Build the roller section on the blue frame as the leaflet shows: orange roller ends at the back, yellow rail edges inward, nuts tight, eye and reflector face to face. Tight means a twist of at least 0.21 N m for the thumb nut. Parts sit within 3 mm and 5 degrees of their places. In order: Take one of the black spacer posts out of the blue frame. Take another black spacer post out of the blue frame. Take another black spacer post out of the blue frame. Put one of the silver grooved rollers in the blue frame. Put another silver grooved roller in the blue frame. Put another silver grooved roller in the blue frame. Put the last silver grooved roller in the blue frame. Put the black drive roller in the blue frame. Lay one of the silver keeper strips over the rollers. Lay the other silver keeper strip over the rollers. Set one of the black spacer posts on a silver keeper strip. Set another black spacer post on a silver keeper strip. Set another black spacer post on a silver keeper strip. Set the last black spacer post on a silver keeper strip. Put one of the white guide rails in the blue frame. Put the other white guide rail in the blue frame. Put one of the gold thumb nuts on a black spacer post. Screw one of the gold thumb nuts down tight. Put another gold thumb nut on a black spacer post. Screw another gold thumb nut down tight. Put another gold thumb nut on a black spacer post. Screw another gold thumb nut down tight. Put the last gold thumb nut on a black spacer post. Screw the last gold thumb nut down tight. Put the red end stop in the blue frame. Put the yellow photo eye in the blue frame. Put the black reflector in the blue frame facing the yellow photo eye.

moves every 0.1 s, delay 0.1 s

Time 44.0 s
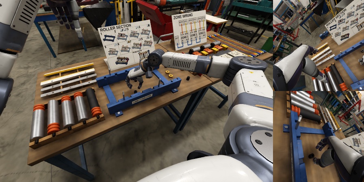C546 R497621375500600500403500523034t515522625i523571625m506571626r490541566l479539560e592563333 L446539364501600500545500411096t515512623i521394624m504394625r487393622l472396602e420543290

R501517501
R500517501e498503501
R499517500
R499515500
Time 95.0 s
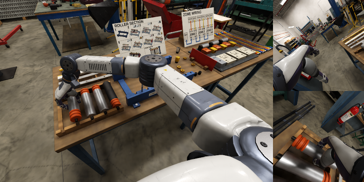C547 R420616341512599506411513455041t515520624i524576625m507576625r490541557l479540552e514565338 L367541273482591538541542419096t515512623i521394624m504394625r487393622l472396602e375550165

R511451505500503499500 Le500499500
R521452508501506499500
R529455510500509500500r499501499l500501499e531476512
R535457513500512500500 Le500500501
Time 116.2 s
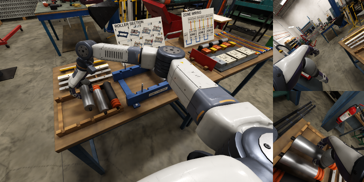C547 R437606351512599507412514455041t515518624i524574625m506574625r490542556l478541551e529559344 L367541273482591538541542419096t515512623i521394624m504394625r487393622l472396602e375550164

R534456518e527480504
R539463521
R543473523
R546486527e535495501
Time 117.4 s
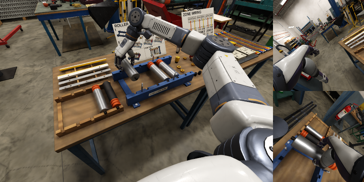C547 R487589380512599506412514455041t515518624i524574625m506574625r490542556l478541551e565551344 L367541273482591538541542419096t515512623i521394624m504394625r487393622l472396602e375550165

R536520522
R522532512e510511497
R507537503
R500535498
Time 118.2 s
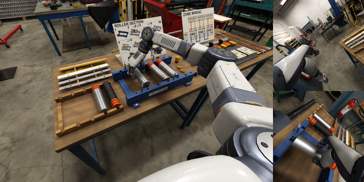C547 R502610389513599506412514455041t515518624i524574625m506574625r490542556l478541551e571560342 L367541273482591538541542419096t515512623i521394624m504394625r487393622l472396602e375550164

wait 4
R500497499
hold
hold
R500498498500501500500
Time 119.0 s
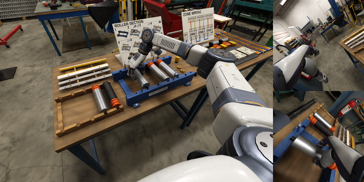C547 R502612389513599506412514455041t515518624i524574625m506574625r490542556l478541551e571561342 L367541273482591538541542419096t515512623i521394624m504394625r487393622l472396602e375550164

R500498497501501501500
hold
R500498498
hold
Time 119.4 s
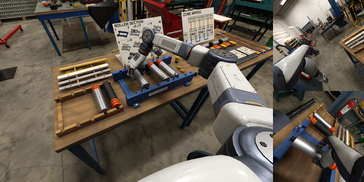C547 R502612388512599507411514456041t515518624i524574625m506574625r490542556l478541551e573561342 L367541273482591538541542419096t515512623i521394624m504394625r487393622l472396602e375550164

hold
hold
R501500500
R501502501
R501504500
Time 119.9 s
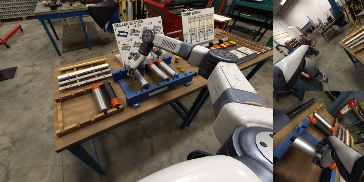C547 R502612388512599507411514456041t515518624i524574625m506574625r490542556l478541551e573561341 L367541273482591538541542419096t515512623i521394624m504394625r487393622l472396602e375550164

R500503500
R501503499
R501502500
R501503499
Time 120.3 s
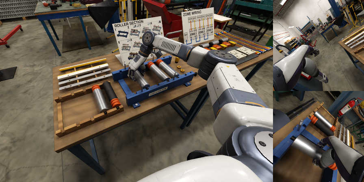C547 R502614389512599507411514456041t515518624i524574625m506574625r490542556l478541551e573562341 L367541273482591538541542419096t515512623i521394624m504394625r487393622l472396602e375550164

R501504500
R501503500
hold
hold
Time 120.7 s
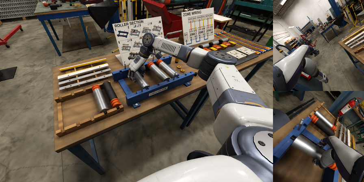C547 R503616389512599507411514456041t515518624i524574625m506574625r490542556l478541551e573563341 L367541273482591538541542419096t515512623i521394624m504394625r487393622l472396602e375550165

hold
hold
R501500500t501518496i499491498m500491498
Rt501500500i500499500m500499500
Rt500498500i500502500m500502500
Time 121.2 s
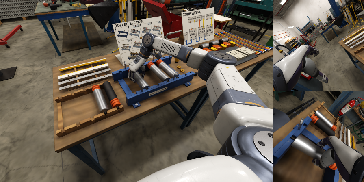C547 R503616389512599507411514456041t515518624i524574625m506575625r490542556l478541551e573563341 L367541273482591538541542419096t515512623i521394624m504394625r487393622l472396602e375550164

Rt500496500i500504500m500503500
Rt500493500i500506500m500506500r500499502l500499502
Rt500494500i500506500m500506499r500497503l500499504
Rt500497500i500502500m500504499r500499506l500499503
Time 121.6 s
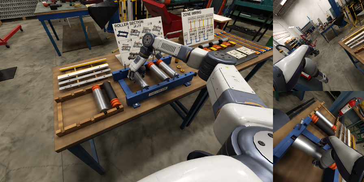C546 R503616389512599507411514456053t515513624i524580626m506580626r490542557l478541552e573563342 L367541273482591538541542419096t515512623i521394624m504394625r487393622l472396602e375550165

Rt500501500m500499500r500499504l501499505
Rr500500503
Ri500499500r500500502l501499504
Rr500500502l500500502
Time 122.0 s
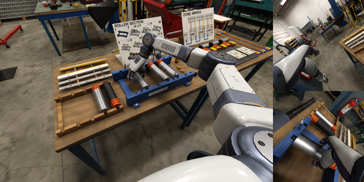C546 R503616389512599507411514456054t515512624i524582626m506581625r490540562l479540557e573563341 L367541273482591538541542419096t515512623i521394624m504394625r487393622l472396602e375550165

Rr500500502l500500502
Rr500500502
Rr500500502
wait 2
R500501501
hold
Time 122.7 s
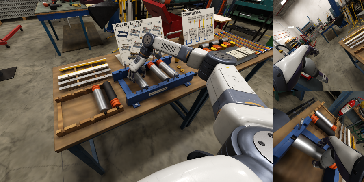C546 R503616389512599507411514456053t515512624i524581626m506581626r490540566l479539560e573563341 L367541273482591538541542419096t515512623i521394624m504394625r487393622l472396602e375550165

hold
hold
R499493499e500493501
R498484498
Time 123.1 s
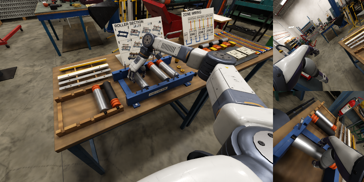C546 R503617389512599507411514456053t515512624i524581626m506581626r490540566l479539560e573564342 L367541273482591538541542419096t515512623i521394624m504394625r487393622l472396602e375550165

R497474497
R497468496
R496459498
R494453498
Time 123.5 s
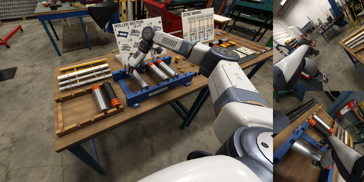C546 R502608388512599507411514456053t515512624i524581626m506581626r490540566l479539560e573560342 L367541273482591538541542419096t515512623i521394624m504394625r487393622l472396602e375550164

R487453494
R478458488e488480504
R467474481 Le499501501
R459490476e481493505
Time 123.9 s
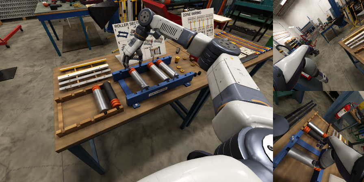C547 R495590385512599507411514456053t515512624i524581626m506581626r490540566l479539560e570554343 L367542273482591538541542419096t515512623i521394624m504394625r487393622l472396602e375550164

R453502472499500499500 Le498505503
R452502471
R453504470e474499504
R453502471
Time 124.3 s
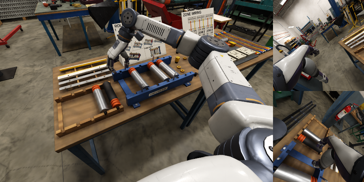C547 R479588375513599506411514456053t515512624i524581626m506581626r490540566l479539560e561552345 L367541273482591538541542419096t515512623i521394624m504394625r487393622l472396602e375550165

R454502472
R453503472
R452504471e466498500
R454509471
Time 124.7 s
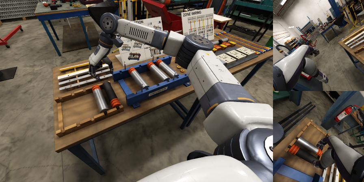C546 R458589362513599506411514456053t515512624i524581626m506581626r490540566l479539560e549551346 L367541273482591538541542419096t515512623i521394624m504394625r487393622l472396602e375550165

R464521476
R477535484
R491543493
R501543500e502519499
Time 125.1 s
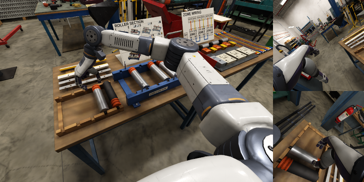C546 R446599354513599506411514456053t515512624i524581626m506581626r490540566l479539560e538553346 L367540273482591538541542419096t515512623i521394624m504394625r487393622l472396602e375550165

R505537503 Le501497498
R505530503
R504524501500499500500e504511500
R502515502 Le499500501
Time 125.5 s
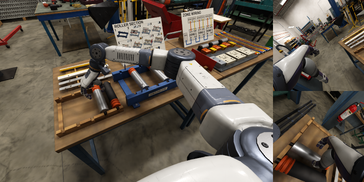C546 R447614355513599506411514456053t515512624i524581626m506581626r490540566l479539560e539562345 L367541273482591538541542419096t515512623i521394624m504394625r487393622l472396602e375550165

R502509501
hold
hold
hold
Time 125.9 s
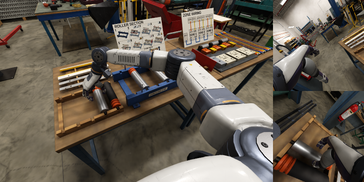C546 R447617355513599506412514455053t515512624i524581626m506581626r490540566l479539560e540563345 L367541273482591538541542419096t515512623i521394624m504394625r487393622l472396602e375551165

hold
R501506502
R502512503
R502516503
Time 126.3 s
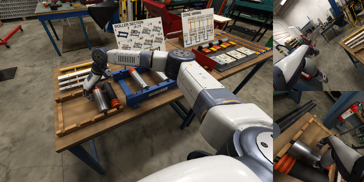C546 R448618355513599506412514455053t515512624i524581626m506581626r490540566l479539560e540563345 L367541273482591538541542419096t515512623i521394624m504394625r487393622l472396602e375551165

R501515503
R501514503
R502513503500501500500
R502508502
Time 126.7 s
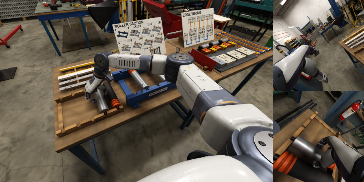C547 R448624356513599506412514455053t515512624i524581626m506581626r490540566l479539560e540566345 L367541273482591538541542419096t515512623i521394624m504394625r487393622l472396602e375551165

hold
hold
hold
Rt500504500i500495500m500495500
hold
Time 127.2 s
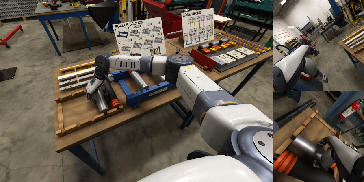C546 R449626357513599506411514456051t515515624i524581626m506581626r490540566l479539560e540568345 L367541273482591538541542419096t515512623i521394624m504394625r487393622l472396602e375551165

Rt500504500i500495500m500495500
Rt500504500i500500499m500500499
Rt500505500i499496500m500496499
Rt501518496i499490498m500490497r500501498l500500498
